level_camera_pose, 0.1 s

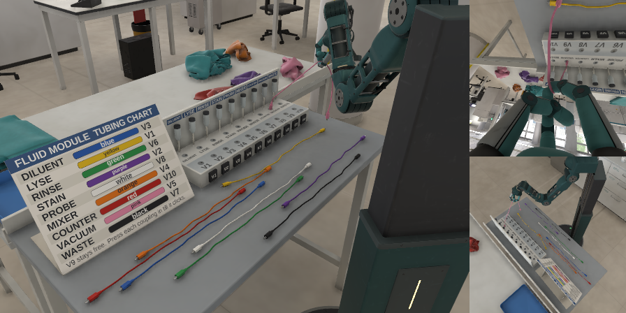R 306 457 1337, -27 82 51, -95 -13 -29, 11, tips 0 29 105, 8 5 150, -3 2 147. Base. Camera 1625, 0 54 84, 100 0 0
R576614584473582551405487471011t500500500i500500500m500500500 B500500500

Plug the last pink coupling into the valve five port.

R581617578481578560402488484000t500500501i490494494m505497498
